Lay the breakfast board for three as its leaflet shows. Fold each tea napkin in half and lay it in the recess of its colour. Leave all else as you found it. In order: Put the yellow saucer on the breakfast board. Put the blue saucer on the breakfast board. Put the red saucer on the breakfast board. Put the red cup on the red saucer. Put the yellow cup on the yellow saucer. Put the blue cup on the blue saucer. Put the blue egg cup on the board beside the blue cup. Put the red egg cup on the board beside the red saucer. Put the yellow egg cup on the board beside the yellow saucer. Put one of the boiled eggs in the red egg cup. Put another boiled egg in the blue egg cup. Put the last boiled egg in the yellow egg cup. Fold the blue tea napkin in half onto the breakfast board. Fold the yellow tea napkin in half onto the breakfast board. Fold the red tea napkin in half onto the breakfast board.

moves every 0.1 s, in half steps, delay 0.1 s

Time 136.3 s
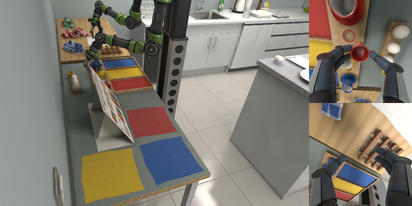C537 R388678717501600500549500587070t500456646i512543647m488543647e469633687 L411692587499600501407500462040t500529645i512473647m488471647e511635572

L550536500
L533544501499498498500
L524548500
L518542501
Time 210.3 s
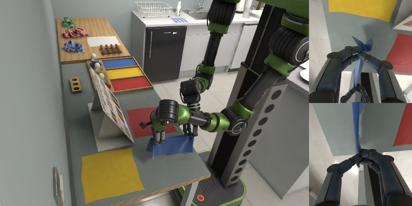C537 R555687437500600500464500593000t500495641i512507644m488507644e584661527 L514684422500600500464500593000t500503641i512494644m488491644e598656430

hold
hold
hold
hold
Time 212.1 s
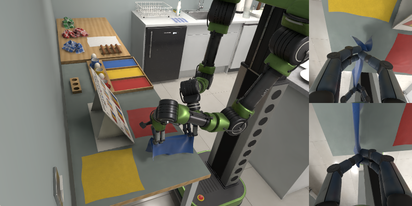C537 R555687438500600500464500593000t500495641i512507644m488507644e585661527 L514683423500600500464500593000t500503641i512494644m488491644e598656430

R493472544 L492482543
R490470548 L492480547500502500500
R493468549 L493478549
R494472546 L494480546
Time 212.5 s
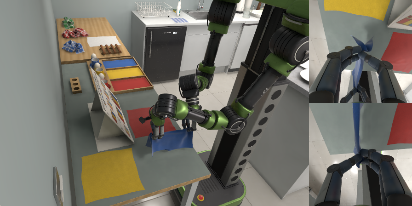C537 R553682445500600500464500593000t500495641i512507644m488507644e586662531 L512681429500600500465500594000t500503641i512494644m488491644e597656432

R496476537 L496482537
R498482525 L498488527
R499490513 L500492515
hold
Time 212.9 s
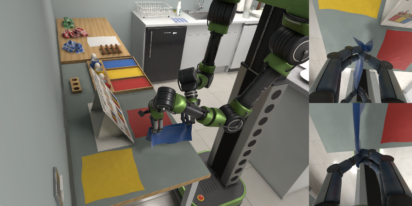C537 R552679450500600500464500593000t500495641i512507644m488507644e586662533 L512678435500600500465500594000t500503641i512494644m488491644e596655434

R502498504
L501498502
hold
hold
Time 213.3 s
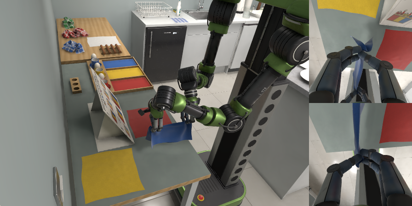C537 R552679451500600500464500593000t500495641i512507644m488507644e586662533 L511678435500600500465500594000t500503641i512494644m488491644e596655434

hold
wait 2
B500499500
B500496500
B500491500
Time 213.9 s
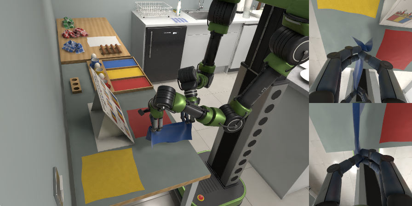C537 R552679451500600500464500593000t500495641i512507644m488507644e586662533 L511678435500600500465500594000t500503641i512494644m488491644e596655434

B500485500
B500479500
B499473500
B499468499
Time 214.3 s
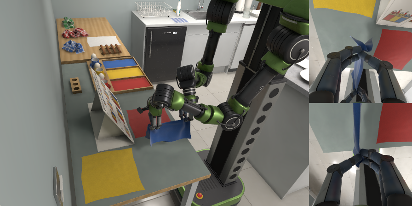C537 R550679457500600500464500593000t500495641i512507644m488507644e583662541 L509678441500600500465500594000t500503641i512494644m488491644e593655442

B499463499
B500458500
B499453500
B499449499
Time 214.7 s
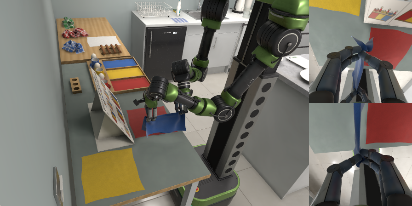C537 R545679470500600500464500593000t500495641i512507644m488507644e579662552 L504678455500600500465500594000t500503641i512494644m488491644e589655453

B499445499
B499441500
B499437500
B499434499
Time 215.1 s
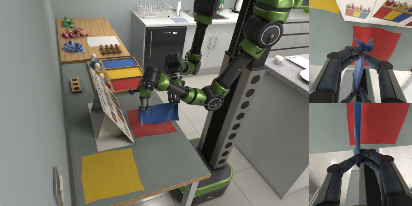C537 R536679494500600500465500593000t500495641i512507644m488507644e569662580 L496678479500600500465500594000t500503641i512494644m488491644e579655481

B499431499
B499428499
B499426499
B499425499
